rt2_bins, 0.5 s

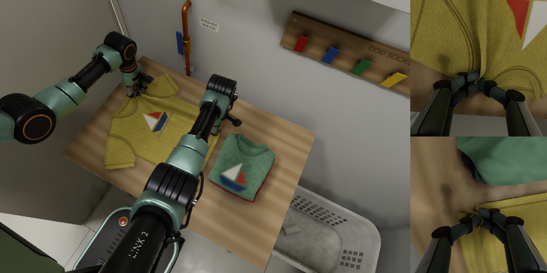R 607 -151 817, 0 0 -100, -100 7 0, 0, tips 0 -6 142, 12 7 144, -12 7 144. L 596 177 816, 0 0 -100, -100 -4 0, 0, tips 0 5 142, 12 -7 144, -12 -6 144. Base. Camera 242 -287 1608, 36 18 -91, 48 -88 2

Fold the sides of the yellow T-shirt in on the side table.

0 114 128 150 141 115 124 254 128 128 128 128 128 128 128 128 128 114 128 149 120 115 128 255 128 128 128 128 129 127 128 128 128 128 128 128
